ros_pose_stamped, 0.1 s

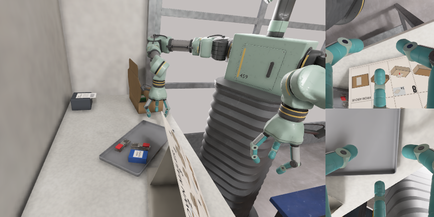R 349 -328 111, 0 0 -100, -98 17 0, 69, tips 0 -42 147, 37 22 147, -37 21 147. L 368 211 201, 0 0 -100, 35 94 0, 52, tips 0 34 147, 30 -17 147, -30 -17 147. Base. Camera 895 288 549, -62 -65 -44, -75 66 8
right_pose: {position: {x: 0.3485, y: -0.3279, z: 0.1111}, orientation: {x: 0.643, y: -0.766, z: -0.001, w: 0.001}}
right_gripper: {position: 0.0691}
right_thumb: {thumb_x: 0.0000, thumb_y: -0.0425, thumb_z: 0.1466}
right_index: {index_x: 0.0368, index_y: 0.0215, index_z: 0.1469}
right_middle: {middle_x: -0.0370, middle_y: 0.0211, middle_z: 0.1467}
left_pose: {position: {x: 0.3676, y: 0.2107, z: 0.2013}, orientation: {x: 0.176, y: 0.984, z: -0.002, w: 0.000}}
left_gripper: {position: 0.0524}
left_thumb: {thumb_x: 0.0000, thumb_y: 0.0342, thumb_z: 0.1469}
left_index: {index_x: 0.0297, index_y: -0.0169, index_z: 0.1469}
left_middle: {middle_x: -0.0296, middle_y: -0.0170, middle_z: 0.1470}
base: {forward: 0.0000, left: 0.0000, turn_left: 0.000}

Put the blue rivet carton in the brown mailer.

right_pose: {position: {x: 0.4068, y: -0.2809, z: 0.1117}, orientation: {x: 0.692, y: -0.722, z: -0.001, w: 0.001}}
right_gripper: {position: 0.0690}
right_thumb: {thumb_x: 0.0000, thumb_y: -0.0419, thumb_z: 0.1467}
right_index: {index_x: 0.0367, index_y: 0.0216, index_z: 0.1470}
right_middle: {middle_x: -0.0371, middle_y: 0.0210, middle_z: 0.1468}
left_pose: {position: {x: 0.3675, y: 0.2109, z: 0.2013}, orientation: {x: 0.176, y: 0.984, z: -0.003, w: 0.000}}
left_gripper: {position: 0.0530}
left_thumb: {thumb_x: 0.0000, thumb_y: 0.0341, thumb_z: 0.1468}
left_index: {index_x: 0.0298, index_y: -0.0170, index_z: 0.1469}
left_middle: {middle_x: -0.0296, middle_y: -0.0171, middle_z: 0.1469}
base: {forward: 0.0001, left: 0.0001, turn_left: 0.000}
